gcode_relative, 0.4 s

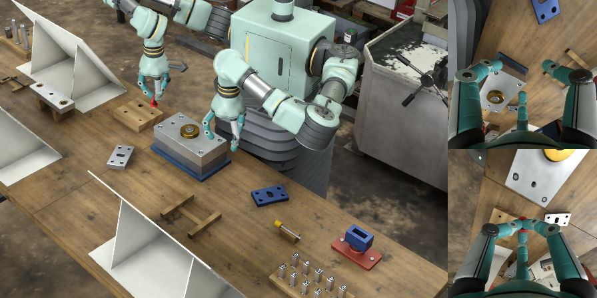R 342 -243 166, -1 -2 -100, 98 -18 0, 5, tips 0 -8 145, 7 4 145, -13 8 145. L 383 50 164, 0 0 -100, 57 82 0, 76, tips 0 46 147, 40 -23 147, -40 -23 147. Camera 1532 830 1243, -64 -44 -63, -57 82 1

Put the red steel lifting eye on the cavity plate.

T1 G91 G1 X-2.5 Y27.9 Z-1.1 A-0.4 B0.0 C15.3 S0.0
T2 G91 G1 X0.0 Y0.0 Z0.0 A0.0 B0.0 C0.0 S75.9
